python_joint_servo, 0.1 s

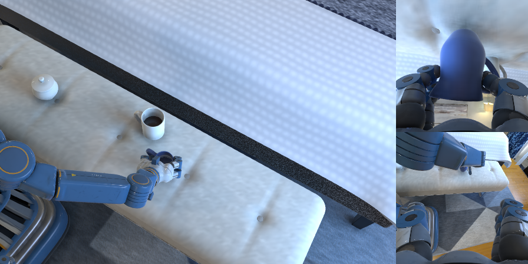R joints -2 30 -8 131 82 36 -75, 410 -34 793, 23 76 -61, 97 -19 12, 115, tips 0 -72 116, 15 70 117, -15 70 117. L joints -6 116 -97 48 42 52 11, 552 434 534, -10 75 -65, -96 -24 -13, 53, tips 0 38 115, 16 -40 117, -15 -35 117. Torso joints 5. Camera 848 -15 1667, -20 46 -87, 86 51 7
right.servo_j([-0.033, 0.527, -0.139, 2.290, 1.431, 0.629, -1.315])
right.gripper.move(0.115)
right.move_thumb(0.000, -0.072, 0.116)
right.move_index(0.015, 0.070, 0.117)
right.move_middle(-0.015, 0.070, 0.117)
left.servo_j([-0.108, 2.023, -1.700, 0.844, 0.729, 0.902, 0.196])
left.gripper.move(0.053)
left.move_thumb(0.000, 0.038, 0.115)
left.move_index(0.016, -0.040, 0.117)
left.move_middle(-0.015, -0.035, 0.117)
torso.move(0.005)

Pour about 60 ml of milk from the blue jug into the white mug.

right.servo_j([-0.032, 0.527, -0.139, 2.291, 1.431, 0.629, -1.316])
left.servo_j([-0.111, 2.022, -1.700, 0.846, 0.729, 0.903, 0.194])
left.gripper.move(0.038)
left.move_thumb(0.000, 0.020, 0.109)
left.move_index(0.014, -0.021, 0.112)
left.move_middle(-0.015, -0.023, 0.114)
